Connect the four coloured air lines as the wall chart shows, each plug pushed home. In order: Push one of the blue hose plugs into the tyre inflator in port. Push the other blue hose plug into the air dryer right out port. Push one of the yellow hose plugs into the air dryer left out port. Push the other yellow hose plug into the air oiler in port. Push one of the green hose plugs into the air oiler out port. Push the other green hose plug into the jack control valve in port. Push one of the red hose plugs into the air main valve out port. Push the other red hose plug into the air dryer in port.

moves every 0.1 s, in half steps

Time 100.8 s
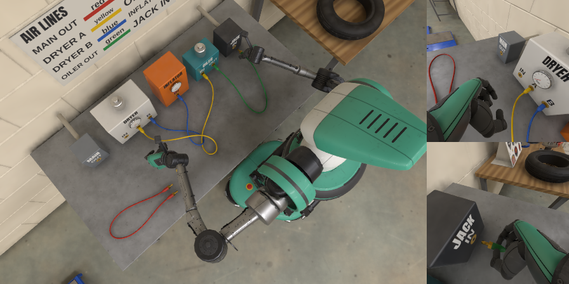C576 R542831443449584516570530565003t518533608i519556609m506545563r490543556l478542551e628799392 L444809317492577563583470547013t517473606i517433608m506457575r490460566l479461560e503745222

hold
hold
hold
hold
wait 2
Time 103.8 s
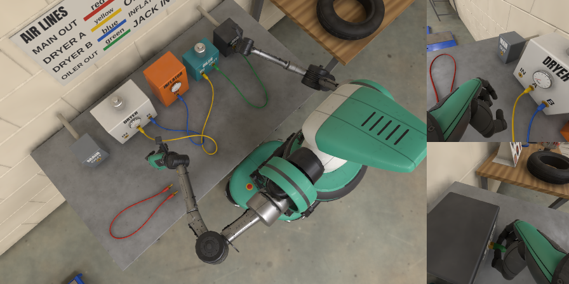C576 R535831450453587514574530561002t515534607i518556609m506545563r490543556l478542551e615793393 L444809316492577563583470547013t517473606i517433608m506457575r490460566l479461560e503745222

R496500504
R500500500
R504500496
R503500497
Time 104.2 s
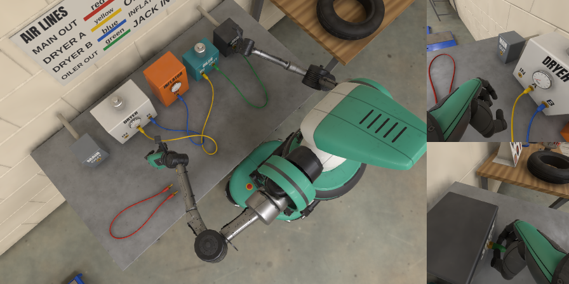C576 R535831449452587514573530561002t517533607i518556609m506545563r490543556l478542551e617794393 L444809317492577563583470547013t517473606i517433608m506457575r490460566l479461560e503745222

hold
R501500499
hold
hold
R503500497
Rt502523484i506476481
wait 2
Rt501513493i503486492
Rt501500500i500499500
R503500500t500499500i500501500
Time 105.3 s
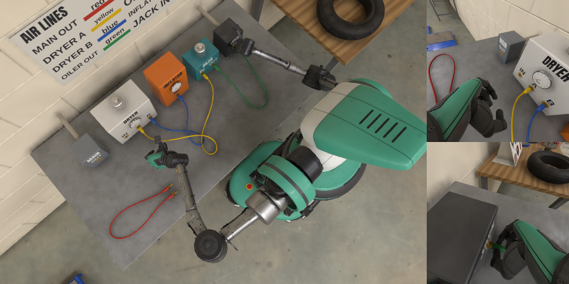C576 R535831449453587514573530561003t518533608i518556610m506545563r490543556l478542551e617794393 L444809317492577563583470547013t517473606i517433608m506457575r490460566l479461560e503745222

R501500499t500498500
R508488491t500498499i500501499e510498507
R518472484t500497500i500502499
R532452472t500493500i499510498m500499504r500498504l500499503
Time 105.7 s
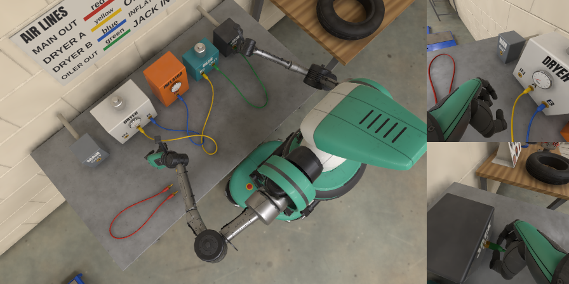C576 R537829448453587514573530561007t518530607i518559609m506545563r490543556l478542551e619794394 L444809317492577563583470547013t517473606i517433608m506457575r490460566l479461560e503745222

R547440465t499495500i499510498m500498507r500499504
R576436481503500503500t499499499i499506499m500498508r500498507l501498506
R602440505506500505500m500500507r500500504l501499503
R617448531509500508500t500502499i500499500r500500504e614498514
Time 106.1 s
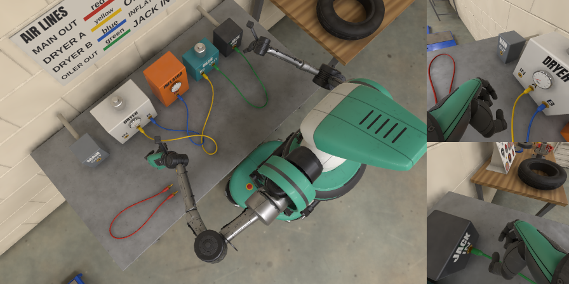C576 R551816444451586516573530562014t517526607i517567608m506543571r490541562l478539556e633796395 L444809316492577563583470547013t517473606i517433608m506457575r490460566l479461560e503745222

R620454542510500507500m500500503r500500502l500500502e618488512
R620458547510500507500r500500502
R617462548509500508500m500500501r500500502
R612464545509500508500l501500502
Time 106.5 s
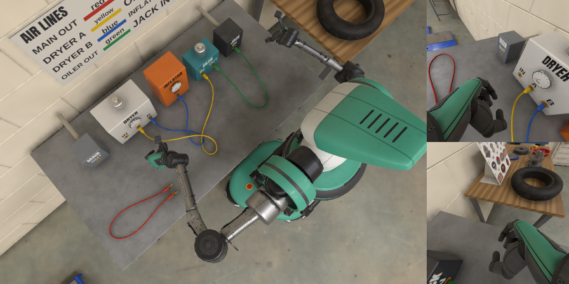C576 R576807454446581522571530564013t517527606i517567608m506543574r490541565l478539558e656793396 L444809317492577563583470547013t517473606i517433608m506457575r490460566l479461560e503745222

R603466542510500507500r500499501
R589470537507500504500e577470485
R572476532e558474488
R552482524
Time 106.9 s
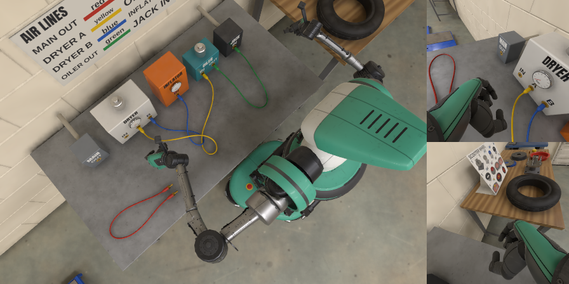C576 R594801461442578526569530566013t517527606i517567608m506543574r490540566l479539559e673788393 L444809317492577563583470547013t517473606i517433608m506457575r490460566l479461560e503745222

R537488516
R520492508
hold
hold
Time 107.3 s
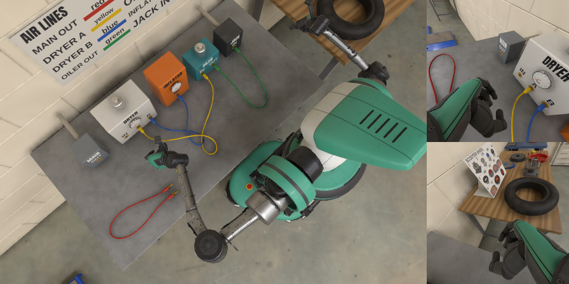C576 R599799464442578526569530565013t517527606i517567608m506543574r490540566l479539559e676787392 L444809317492577563583470547013t517473606i517433608m506457575r490460566l479461560e503745222

hold
B500503500
B500511500
B499523500
B499534500
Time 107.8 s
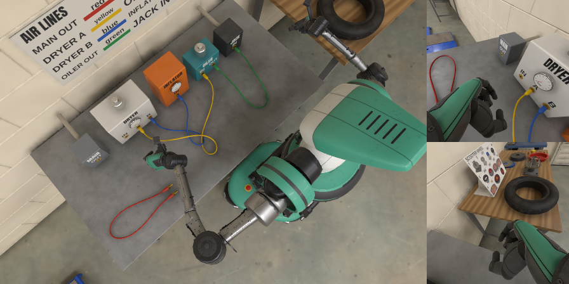C576 R597800462442578525569530565013t517527606i517567608m506543574r490540566l479539559e673787389 L442809315492578563583471547013t517473606i517433608m506457575r490460566l479461560e499745219

B499543500
B499548500
B499550500
B499548500
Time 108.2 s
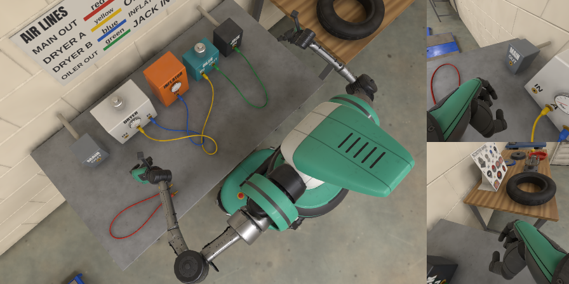C576 R582799447443578526570530565013t517527606i517567608m506543574r490540566l479539559e659787375 L427809300492577563583470547013t517473606i517433608m506457575r490460566l479461560e486745206

B499544500
B499536500
B499525500
B499512500
